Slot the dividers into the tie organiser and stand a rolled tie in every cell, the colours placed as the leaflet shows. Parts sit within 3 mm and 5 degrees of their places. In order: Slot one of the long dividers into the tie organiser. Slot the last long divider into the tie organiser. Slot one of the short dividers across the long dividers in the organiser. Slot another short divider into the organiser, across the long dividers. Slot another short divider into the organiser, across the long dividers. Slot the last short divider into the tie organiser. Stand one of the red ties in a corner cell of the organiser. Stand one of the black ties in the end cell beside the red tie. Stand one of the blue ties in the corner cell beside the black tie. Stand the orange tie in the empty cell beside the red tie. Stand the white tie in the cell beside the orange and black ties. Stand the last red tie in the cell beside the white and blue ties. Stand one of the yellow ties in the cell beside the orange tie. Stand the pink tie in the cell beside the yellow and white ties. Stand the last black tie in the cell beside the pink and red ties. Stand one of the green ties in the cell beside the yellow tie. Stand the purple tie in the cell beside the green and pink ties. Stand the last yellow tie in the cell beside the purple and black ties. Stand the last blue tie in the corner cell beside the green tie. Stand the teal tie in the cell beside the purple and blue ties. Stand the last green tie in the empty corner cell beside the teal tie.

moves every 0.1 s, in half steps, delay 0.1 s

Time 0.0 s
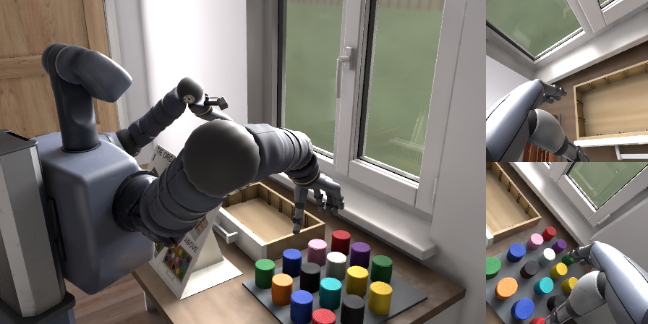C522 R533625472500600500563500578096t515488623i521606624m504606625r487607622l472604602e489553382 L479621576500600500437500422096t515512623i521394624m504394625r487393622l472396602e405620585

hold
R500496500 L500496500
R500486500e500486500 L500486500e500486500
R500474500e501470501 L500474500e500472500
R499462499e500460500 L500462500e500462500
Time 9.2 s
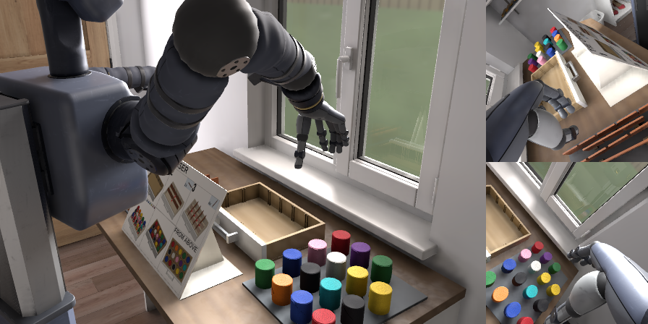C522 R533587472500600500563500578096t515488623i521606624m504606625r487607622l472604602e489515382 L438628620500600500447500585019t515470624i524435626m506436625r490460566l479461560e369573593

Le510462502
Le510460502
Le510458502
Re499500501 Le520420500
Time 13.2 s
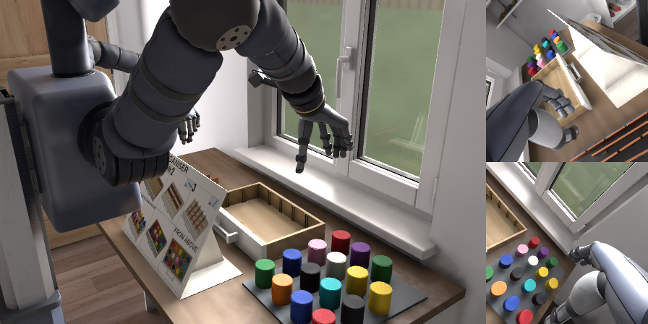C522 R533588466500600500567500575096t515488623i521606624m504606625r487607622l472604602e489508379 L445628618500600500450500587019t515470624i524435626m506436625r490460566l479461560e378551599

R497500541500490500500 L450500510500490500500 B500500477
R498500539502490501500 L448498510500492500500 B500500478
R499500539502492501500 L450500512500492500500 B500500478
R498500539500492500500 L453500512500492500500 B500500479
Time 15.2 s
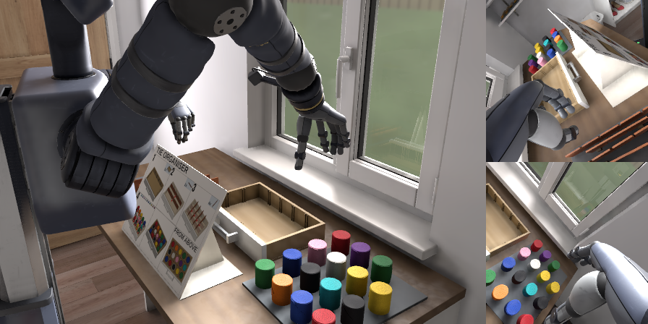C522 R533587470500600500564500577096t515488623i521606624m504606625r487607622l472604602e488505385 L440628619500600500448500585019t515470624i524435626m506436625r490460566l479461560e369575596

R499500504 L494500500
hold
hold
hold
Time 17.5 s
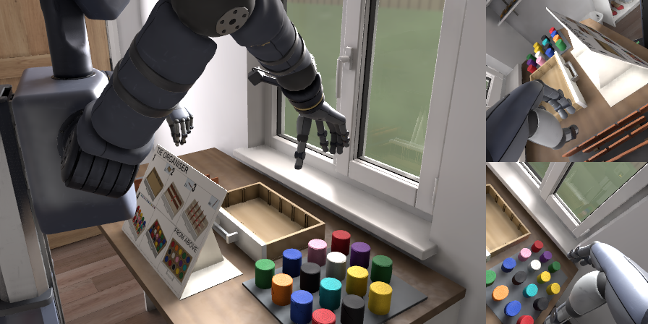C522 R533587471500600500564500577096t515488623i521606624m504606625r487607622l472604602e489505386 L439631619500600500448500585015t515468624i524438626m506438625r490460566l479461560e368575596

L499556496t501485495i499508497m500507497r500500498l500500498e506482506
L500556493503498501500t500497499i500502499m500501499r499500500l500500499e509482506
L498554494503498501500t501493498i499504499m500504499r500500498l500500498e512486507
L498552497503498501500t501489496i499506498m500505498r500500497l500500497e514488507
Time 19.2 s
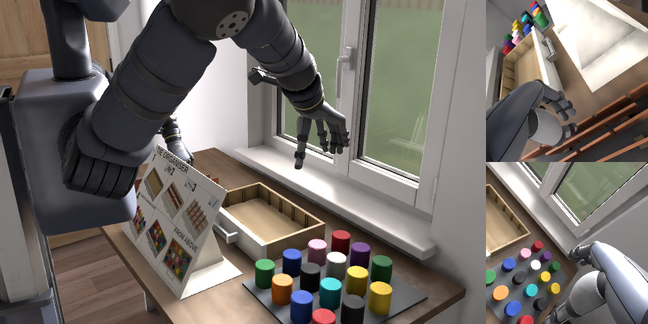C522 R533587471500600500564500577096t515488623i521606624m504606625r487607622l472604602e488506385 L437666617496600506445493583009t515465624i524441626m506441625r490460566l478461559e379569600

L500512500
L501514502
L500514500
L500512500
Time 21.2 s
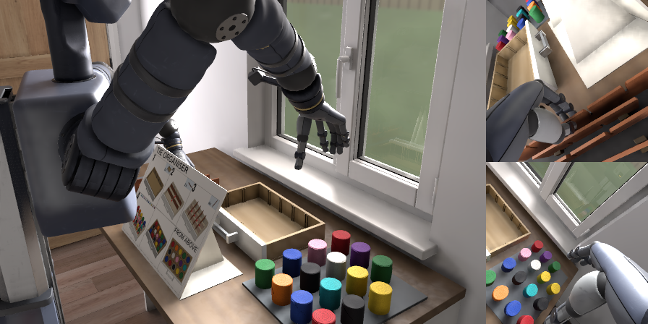C522 R533588471500600500564500577096t515488623i521606624m504606625r487607622l472604602e488506385 L438675616496600506445493583002t515462625i524446626m506445626r490460566l478461559e385571602

Lt504470485i496514493m499512492r500500497l501499498
Lt506459475i494519490m498517488
L497500499t506462477r500500497l501499497
Li494520490m497519489r500500497
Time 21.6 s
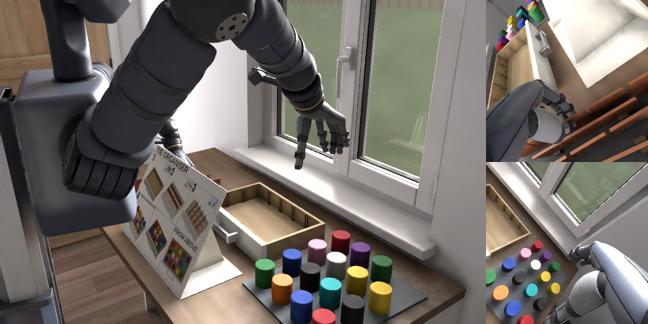C522 R533588471500600500564500577096t515488623i521606624m504606625r487607622l472604602e488506385 L438675616496600506445493583000t515459624i525447625m507446625r490460564l479460557e385571602

Lr500500497l500500498
Lr500500497l500500498e495506496
hold
Li494521489m497520488r500499497l500499498
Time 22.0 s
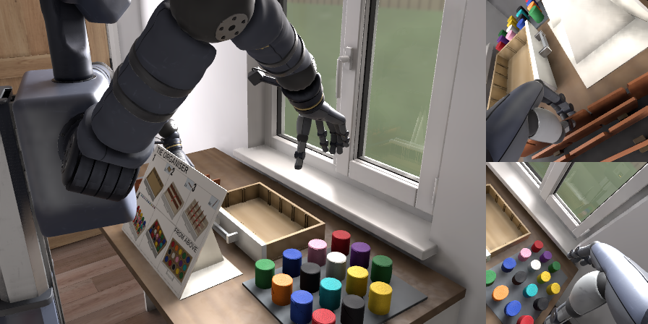C522 R533588471500600500564500577096t515488623i521606624m504606625r487607622l472604602e488506385 L438675616496600506445493583000t515459623i524447625m508446625r490460560l479460555e384572601

hold
hold
Re502486506 L500490500r500499498l500499498e503490501
L500482500
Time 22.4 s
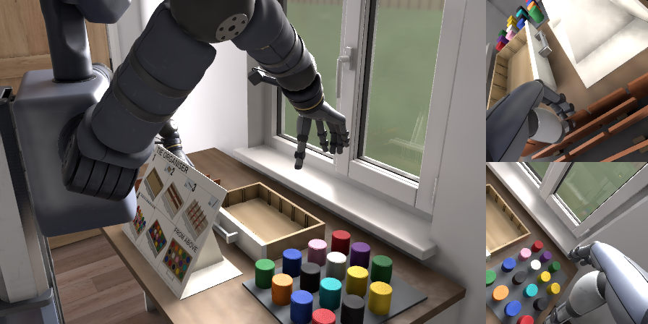C522 R533587471500600500564500577096t515488623i521606624m504606625r487607622l472604602e488506385 L437675616496600506445493583000t515459623i525447625m506446625r490459558l478459553e384572601

L500474500
L502466499r499498499
L506460501
L504462502
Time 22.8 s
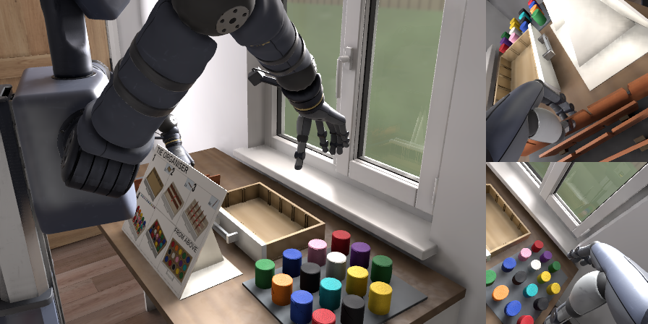C522 R533588471500600500564500577096t515488623i521606624m504606625r487607622l472604602e489505386 L438670616496600506445493583000t515459623i525447625m506446625r490458556l478458551e381569601

L504464502
L504464502
L507464503
L505464504
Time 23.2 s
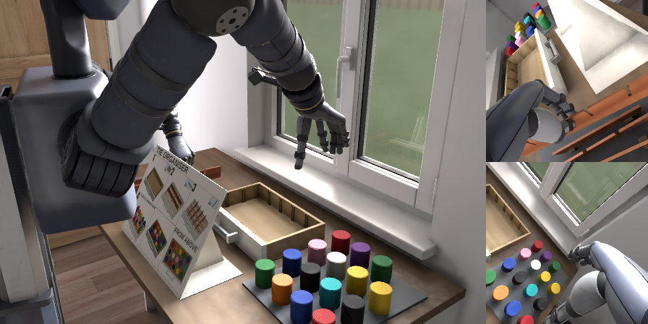C522 R533588471500600500564500577096t515488623i521606624m504606625r487607622l472604602e489505386 L439661617496600506445493583000t515459623i525447625m506446625r490457556l478458551e377568600

L504470502
L504480502
L503490501
hold
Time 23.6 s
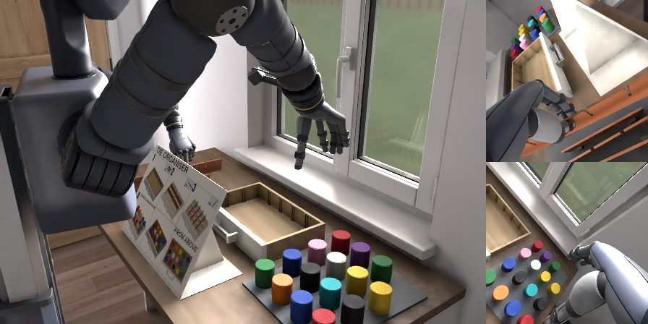C522 R533587471500600500564500577096t515488623i521606624m504606625r487607622l472604602e489505386 L440655617496600506445493583000t515459623i525447625m506446625r490457556l478458551e374568599

hold
L520498501499494498500
L543494503499490498500
L558494507499484498500t507464478i493521489m498520487
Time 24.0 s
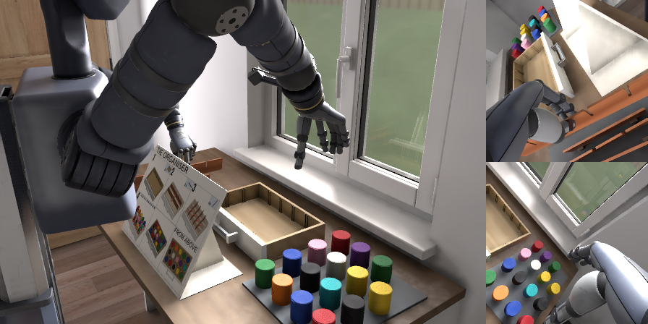C522 R532587471500600500564500577096t515488623i521606624m504606625r487607622l472604602e489505386 L441655618497600506443493582000t515459623i525447625m506446625r490457556l478458551e375568599

L564494510499480498500
L568494508501480497500
L567494503499480496500
L563494496499476496500
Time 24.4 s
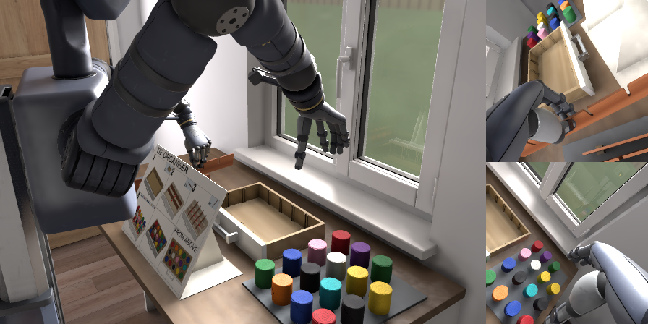C522 R533588471500600500564500577096t515488623i521606624m504606625r487607622l472604602e489505386 L455653619497600505433495574000t515459623i525447625m507446625r490457556l478458551e384568601

L558494490499474496500
L551494483499472496500
L546496479499470496500
L544496475501470494500
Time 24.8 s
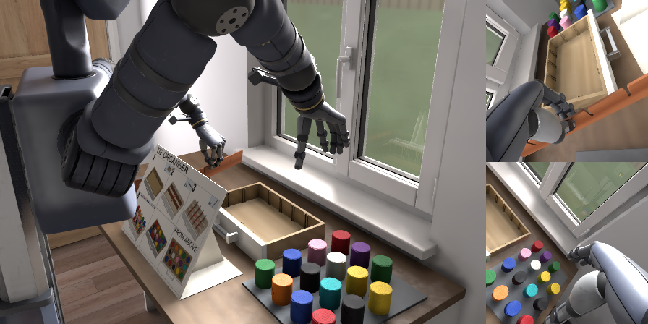C522 R533588471500600500564500577096t515488623i521606624m504606625r487607622l472604602e489505386 L468652617499600503419497559000t515459623i525447625m507446625r490457556l478458551e388568602

L543496474501470494500
L542496472499470496500
L542496472499470496500
L542496472499468496500
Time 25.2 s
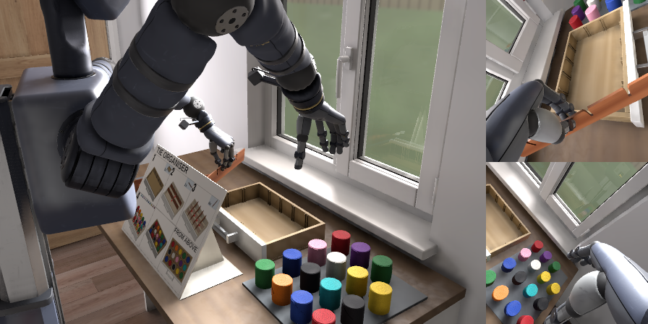C522 R533587471500600500564500577096t515488623i521606624m504606625r487607622l472604602e489505386 L478652612501600503408500539000t515459623i525447625m507446625r490457556l478458551e389568602

L542498472499468496500
L540498470498470494500
L539496469498470494500
L539498469499470496500
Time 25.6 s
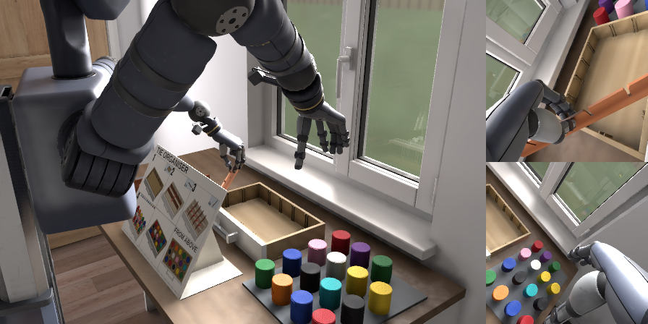C522 R533588471500600500564500577096t515488623i521606624m504606625r487607622l472604602e489505386 L487651605504600503401504516000t515459623i525447625m507446625r490457556l478458551e392567603

L541500468499470496500
R500500500 L542502465498468497500
L540504463499468496500
L539506462499468496500
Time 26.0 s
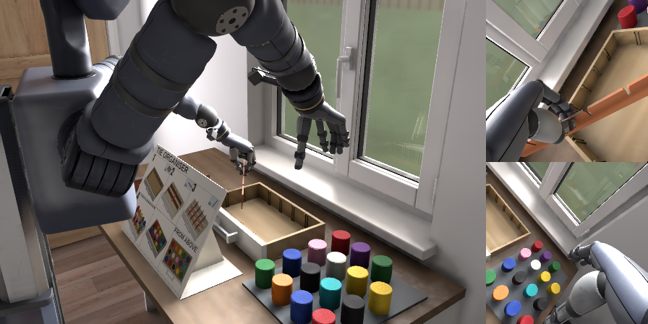C522 R533588471500600500564500577096t515488623i521606624m504606625r487607622l472604602e489505386 L496651598506600503400506494000t515459623i525447625m507446625r490457556l478458551e399567603

L540506459498468494500
L540504456500468493500
L539504457499468496500
L540506459499470496500
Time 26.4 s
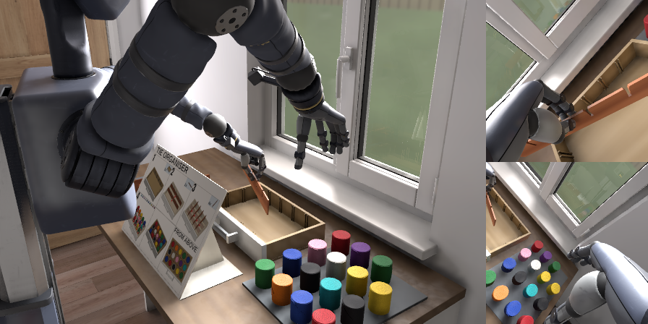C522 R533588471500600500564500577096t515488623i521606624m504606625r487607622l472604602e489505386 L505653589509599505405510470000t515459623i525447625m507446625r490457556l478458551e409572603

L538508460499470496500
L533512463499470496500
L528518469499474496500
L520524479501484497500
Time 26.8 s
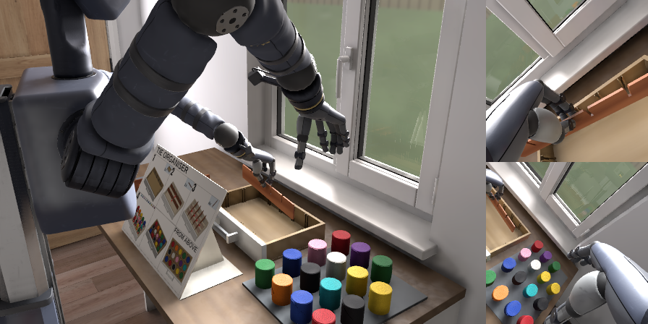C522 R533588471500600500564500577096t515488623i521606624m504606625r487607622l472604602e489505386 L514655580511599506415513449000t515459623i525447625m507446625r490457556l478458551e421578600

L511528488500494500500
L504518495t508464479i493522489m498520487
hold
hold
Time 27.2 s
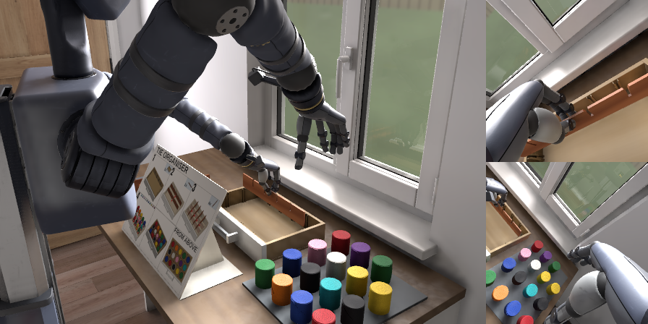C522 R533588471500600500564500577096t515488623i521606624m504606625r487607622l472604602e489505386 L517660577512599507419513443000t515459623i525447625m506446625r490457556l478458551e427582597

hold
L500502500
L499504503499502498500
L499506503
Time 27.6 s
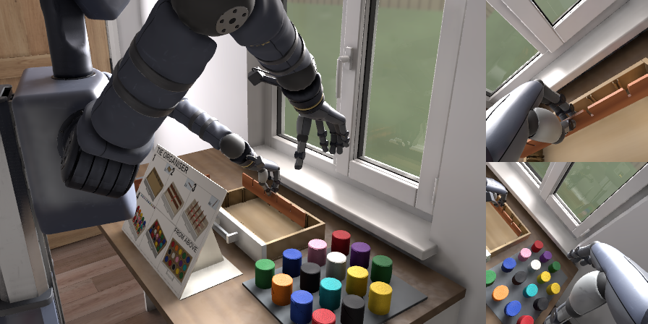C522 R533588471500600500564500577096t515488623i521606624m504606625r487607622l472604602e489505386 L517660577512599507419514443000t515459623i525448626m506446625r490457556l478458551e427583597

L499506503497502499500
L498506501497502499500
L498504501499502498500
L498502501
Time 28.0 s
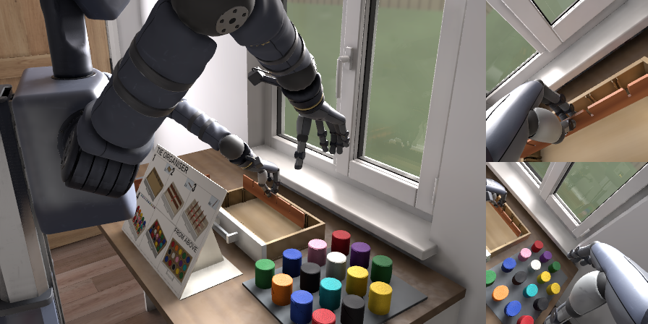C522 R533588471500600500564500577096t515488623i521606624m504606625r487607622l472604602e489505386 L517661578513599505418513444000t515459623i525448626m506446625r490457556l478458551e426583598

hold
hold
hold
L502502499
L503504498497500499500
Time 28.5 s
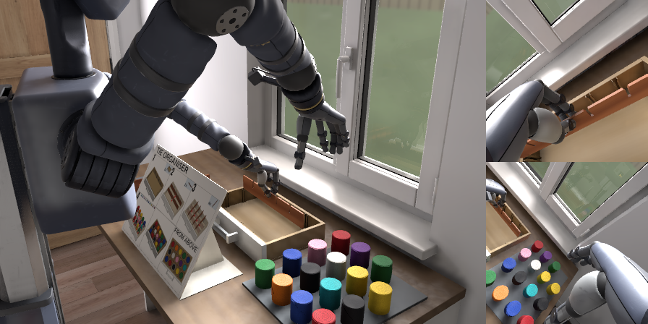C522 R533588471500600500564500577096t515488623i521606624m504606625r487607622l472604602e489505386 L517662578513599505418514444000t515459623i525448626m506446625r490457556l478458551e425583598

L502506499
L500510500500500500500
L499512498t507464479i493522488
L499512498
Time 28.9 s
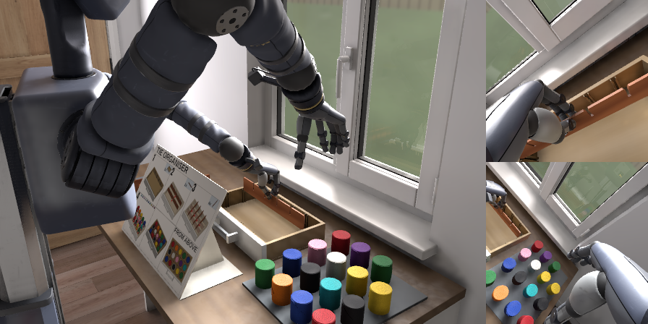C522 R533588471500600500564500577096t515488623i521606624m504606625r487607622l472604602e489505386 L517664577513599504418513444000t515459623i525448626m506446624r490457556l478458551e426584597

L500512500
L500514500
L500514500
L500512500e506500498
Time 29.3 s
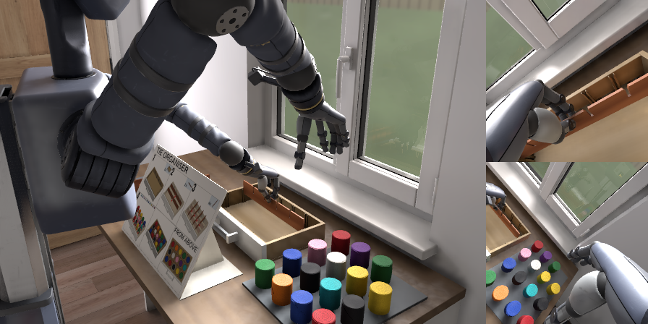C522 R533588471500600500564500577096t515488623i521606624m504606625r487607622l472604602e489505386 L517667577513599504418513444000t515459623i524448625m506446624r490457556l478458551e426586597

L500510500
L500506500
hold
hold
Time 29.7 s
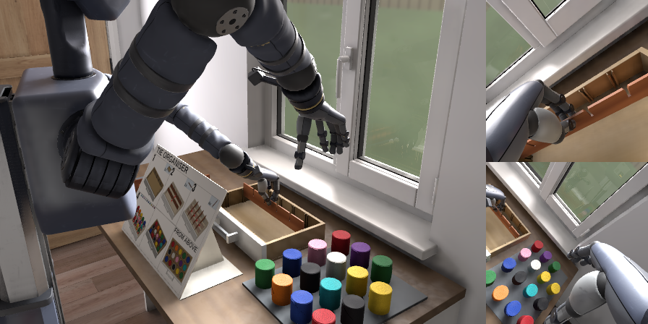C522 R533588471500600500564500577096t515488623i521606624m504606625r487607622l472604602e489505386 L517668577513599504418513444000t515459623i524448625m506446624r490457556l478458551e427586596

hold
L498502501
L498506501
L500510500
L500512500
L500514500
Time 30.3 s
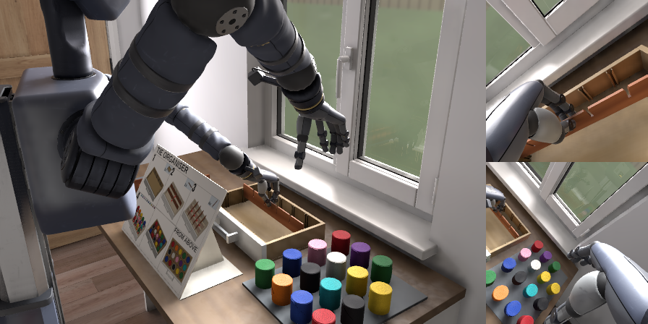C522 R533588471500600500564500577096t515488623i521606624m504606625r487607622l472604602e489505386 L517670578513599504418513444000t515459623i524448625m506447624r490457556l478458551e427587596

L502514499i493523487m499519488
L502512499
L500512500
L500514500
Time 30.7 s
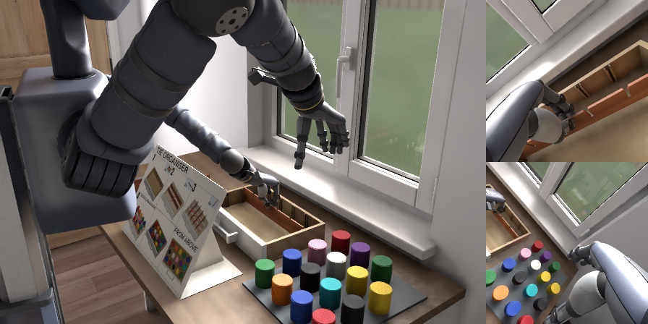C522 R533587471500600500564500577096t515488623i521606624m504606625r487607622l472604602e489505386 L517673577513599504418513444000t515459623i524448625m506447624r490457556l478458551e428588596

L502514499
L502510499
L500506500
hold
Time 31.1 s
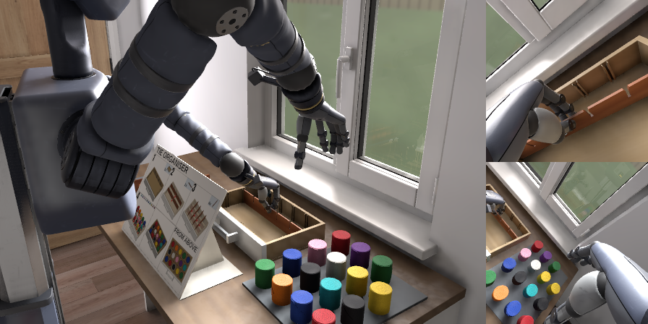C522 R533587471500600500564500577096t515488623i521606624m504606625r487607622l472604602e489505386 L517675577513599504418513444000t515459623i524448625m506447624r490457556l478458551e429590595

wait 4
L500506500
hold
L498506501
hold
hold
hold
L499504503
L499500503
L499496503
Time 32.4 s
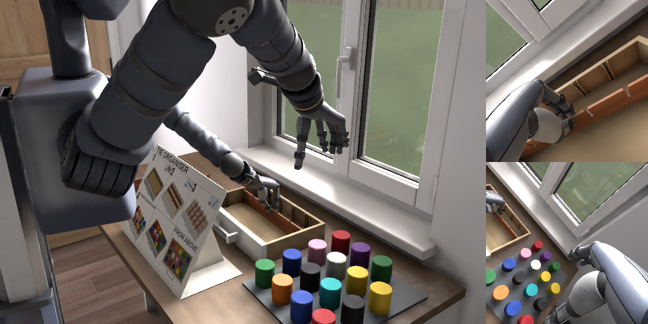C522 R532587471500600500564500577096t515488623i521606624m504606625r487607622l472604602e489505386 L517675577514599504418514444000t515459623i524448625m506447624r490457556l478458551e428590595

L501494502
L500494500
L500494500
hold
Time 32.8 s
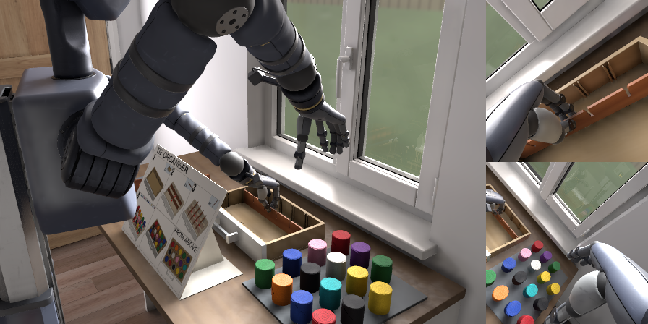C522 R533588471500600500564500577096t515488623i521606624m504606625r487607622l472604602e489505386 L517675578513599504418513444000t515459623i524448625m506447624r490457556l478458551e428590595

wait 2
L500502500
L500504500
L500506500
L500506500
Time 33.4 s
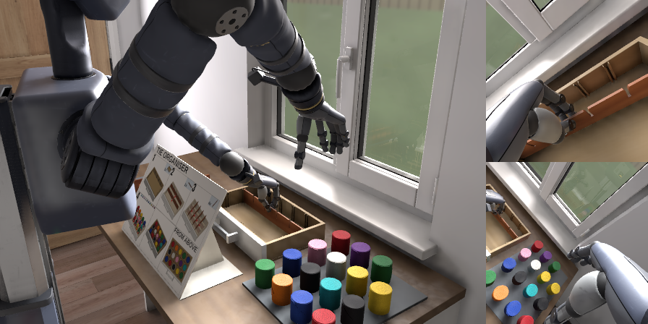C522 R533587471500600500564500577096t515488623i521606624m504606625r487607622l472604602e489505386 L517675578513599504418513444000t515460623i524448625m506447624r490457556l478458551e428590595

hold
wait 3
Lt503480492i496512495m500510495
Lt500501500i500501500m500501500
Lt500501500i501499500m500499500
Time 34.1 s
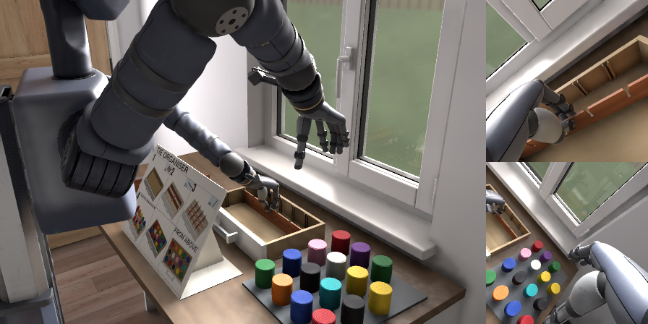C522 R533588471500600500564500577096t515488623i521606624m504606625r487607622l472604602e489505386 L517675578513599504418513444000t515460624i523447626m506447625r490457556l478458551e428590595

Lt500502500i501498500m499497500
Lt500501499i500497499
Lm500498500
L500500500t500501500m500500499
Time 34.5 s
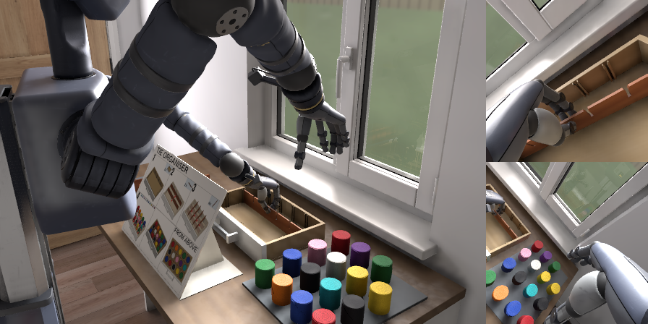C522 R533588471500600500564500577096t515488623i521606624m504606625r487607622l472604602e489505386 L517676578513599504418513444004t514463623i524445625m505444625r490457556l478458551e428590595

hold
Li500499500
Li500498501m500499501r500501502l500500503
Lr500502506l501502505
Lm501498501r500502504l501503505
Lt501501501r500502506l501502504
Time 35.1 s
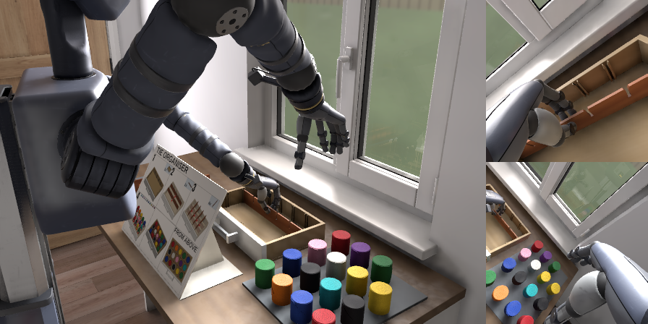C522 R533588471500600500564500577096t515488623i521606624m504606625r487607622l472604602e489505386 L517676578513599504418513444006t514464624i524442626m506443625r490458558l478459554e428590595

Li499500500r500501505l500500503
Ll500500502
L498488501r500500502l500500502
L498470501r500500501e496478508
